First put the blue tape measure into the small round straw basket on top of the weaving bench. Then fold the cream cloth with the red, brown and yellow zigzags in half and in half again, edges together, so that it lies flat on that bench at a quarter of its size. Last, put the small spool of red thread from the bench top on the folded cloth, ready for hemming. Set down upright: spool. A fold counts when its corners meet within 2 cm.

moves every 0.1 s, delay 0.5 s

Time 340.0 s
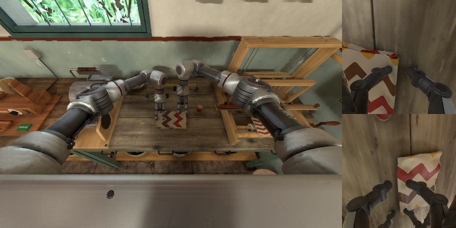C556 R520649371499597476498476403022t500479645i523602629m500520646r477602629e576579326 L485663370500598483502517598023t500521645i523397629m500481647r477397629e428587323 E500556

hold
L500490497501500500500
L500481492502500500500
L500482482502500500500
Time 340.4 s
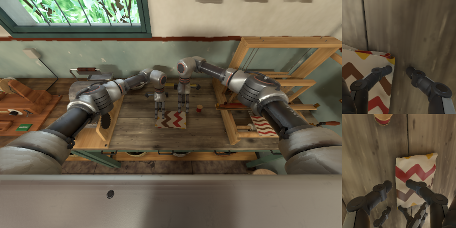C556 R521645370499598479498479402022t500479645i523602629m500520646r477602629e581577326 L484664373499599486502514599023t500521645i523397629m500481647r477397629e429586324 E500556

L499488471502500500500
R500500499 L499494461502500500500
L499498454502500500500
L499500452502500500500
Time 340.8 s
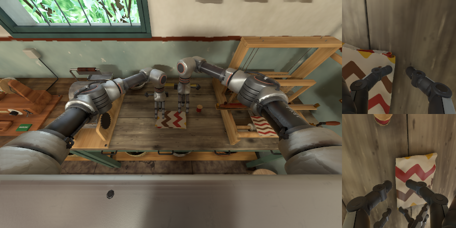C556 R521645370499598479498479402022t500479645i523602629m500520646r477602629e581577326 L484661373499599487502513599023t500521645i523397629m500481647r477397629e427586324 E500556

L499501453501500500500
L499503460501500500500
L499504468
L500507475
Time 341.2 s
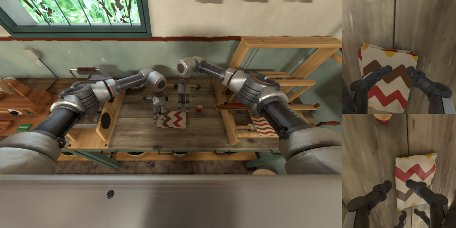C556 R521645370499598479498479402022t500479645i523602629m500520646r477602629e581577326 L484656358499600492501508600023t500521645i523397629m500481647r477397629e416584322 E500556

L500510481
L500512484
L500511487
L501506492
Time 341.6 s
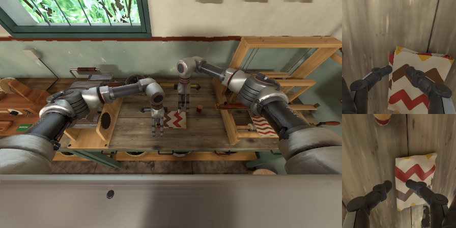C556 R521645370499598479498479402022t500479645i523602629m500520646r477602629e581577326 L483657340499600495501505600023t500521645i523397629m500481647r477397629e406587318 E500556

hold
L500500500
hold
L500501501
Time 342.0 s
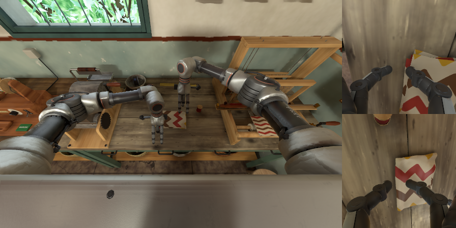C556 R521645370499598479498479402022t500479645i523602629m500520646r477602629e581577326 L483661331499600495501505600023t500521645i523397629m500481647r477397629e404590316 E500556

L500505502
L499509503
L499509502
L500507501
L500505500
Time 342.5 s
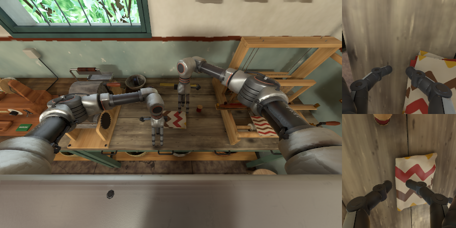C556 R521645370499598479498479402022t500479645i523602629m500520646r477602629e581577326 L483662330499600494501506600023t500521645i523397629m500481647r477397629e404591315 E500556

L499503499
L497502500
L495502502
L493502503500500500500
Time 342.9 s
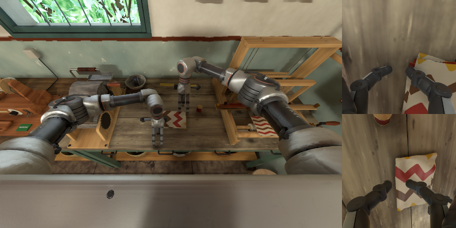C556 R521645370499598479498479402022t500479645i523602629m500520646r477602629e581577326 L483665331499600495501505600022t500520645i523397629m500481647r477397629e404592315 E500556

L492502504t500502501
hold
Lt500503501
hold
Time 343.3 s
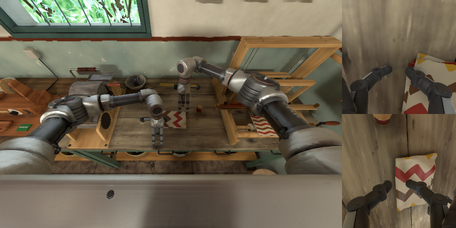C556 R521645370499598479498479402022t500479645i523602629m500520646r477602629e581577326 L482665332499600495502505600021t500520644i523397629m500481647r477397629e404592315 E500556

hold
L499496501500497500500t500497501m500505500
L497492502500492500500t500497499i500501501m500507498r500501501
L496494504499482500500t500498500i500500499m500502500r500501500
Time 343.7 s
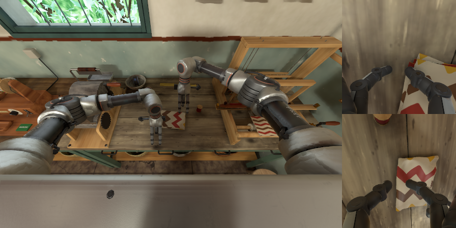C556 R521645370499598479498479402022t500479645i523602629m500520646r477602629e581577326 L481665333500600495502505600021t500519644i523397629m500481647r477397629e402591315 E500556

L496497506500473500500t500497499m500504499
L495500507500468501500t500491497i500502502m500512496r500502502
L494500507500466500500t500499500i500498498m500501500r500497498
L494500508501466500500t500494498i500499499m500509497r500498498
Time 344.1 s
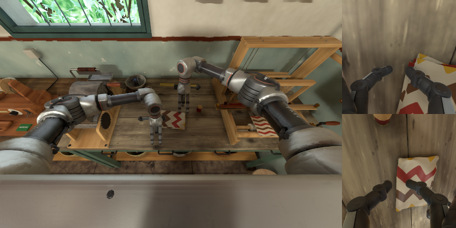C556 R521645370499598479498479402022t500479645i523602629m500520646r477602629e581577326 L480664333500600496498504600019t500519645i523397629m500482647r477397629e402591314 E500556

L494501507501468501500t500503502i500496497m500494503r500496496
L496501505501474501500m500495502
L497500504501481500500
L498500502500489500500
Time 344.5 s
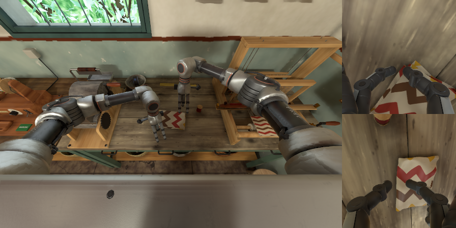C556 R521645370499598479498479402022t500479645i523602629m500520646r477602629e581577326 L478663335501600495457505590006t500514643i523401632m500490644r477402633e400592313 E500556

hold
L500500500
hold
hold
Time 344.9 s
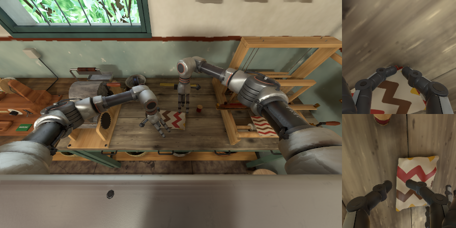C556 R521645370499598479498479402022t500479645i523602629m500520646r477602629e581577326 L476663338502600497423503563010t500515644i523399630m500488646r477401632e398595311 E500556

L501505501
L502509502
L501509501
L500506501
L500505500
L500504500
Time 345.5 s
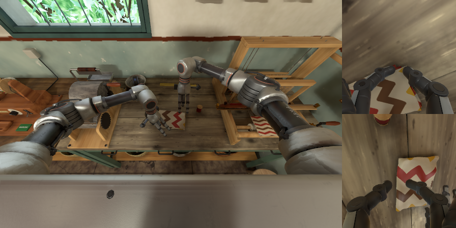C556 R521645370499598479498479402022t500479645i523602629m500520646r477602629e581577326 L476663339502600497419503558012t500516645i523397629m500486646r477401632e398595310 E500556

L500503500t500502501
L500502500
hold
hold
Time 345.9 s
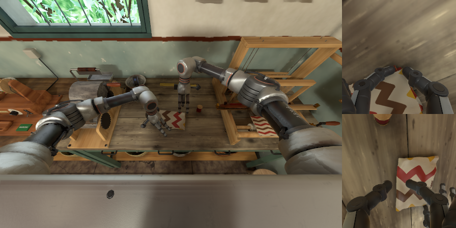C556 R521645370499598479498479402022t500479645i523602629m500520646r477602629e581577326 L476665339502600498419503558011t500515644i523397629m500486646r477401632e399596310 E500556

L500502500500500500500t500496500m500504500r500496497
L499502501501500501500
L498502502m500504500
L498501502t500496500m500505500
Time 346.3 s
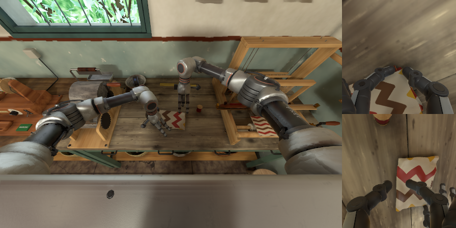C556 R521645370499598479498479402022t500479645i523602629m500520646r477602629e581577326 L476665339502600498419503558012t500515644i523397629m500486646r477401632e399596310 E500556

L498501501
Lt500497501m500505500
Lt500496501m500505500
Lm500505500
Lt500495500m500506500
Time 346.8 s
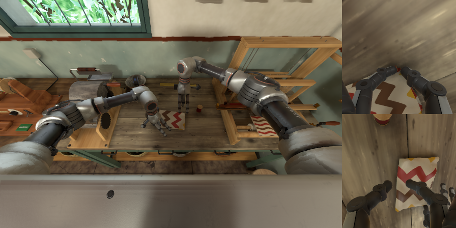C556 R521645370499598479498479402022t500479645i523602629m500520646r477602629e581577326 L476665340501600499419502558005t500511644i523397629m500489646r477398630e398596310 E500556

Lt500498499m500503499
L499503501t500494497i500502501m500508496r500501501
L500499501t500490496i500506505m500514494r500505504
L500497500i500506505r500506505
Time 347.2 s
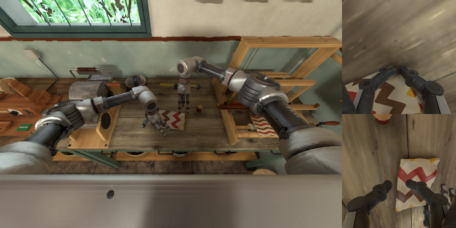C556 R521645370499598479498479402022t500479645i523602629m500520646r477602629e581577326 L476665340501600499419502558000t500509645i523397629m500492647r477397629e398596310 E500556

L500497500i500506505r500506505
L499498500i500506505r500506505
Li500507505r500506505
Li500507504r500507505
Li500507504r500506504
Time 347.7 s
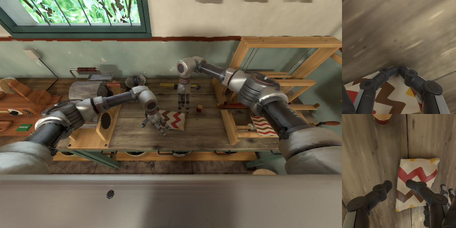C556 R521645370499598479498479402022t500479645i523602629m500520646r477602629e581577326 L476665340501600499419502558000t500508646i523400631m500493647r477400631e398596310 E500556

Li500507504
Lt500492496i500506503r500502502
L500497500t500497497i500499500m500506496r500497498
L500494500t500507499i500490494m500495498r500492494
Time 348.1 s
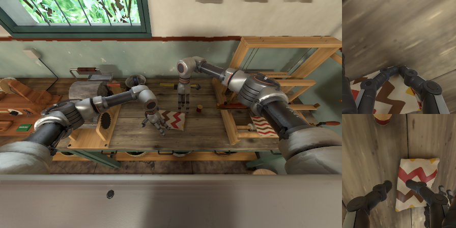C556 R521645370499598479498479402022t500479645i523602629m500520646r477602629e581577326 L475664340501600499419502558000t500508646i523408637m500493648r477406637e398595310 E500556

L499489499t500513499i500483488m500487499
L498487498t500514500i500487491m500486500r500486489
L499492499500500501500i500491492
L499497500t500506500m500495500
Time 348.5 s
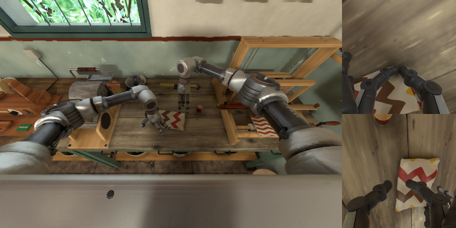C556 R521645370499598479498479402022t500479645i523602629m500520646r477602629e581577326 L475664340501600499419502558000t500508646i523416642m500493648r477411640e398595310 E500556

Li500498498r500496496
L500500500r500498498
L500501500500501500500t500497500m500503500r500499499
L500503499500507499500t500498499i500500501m500503499
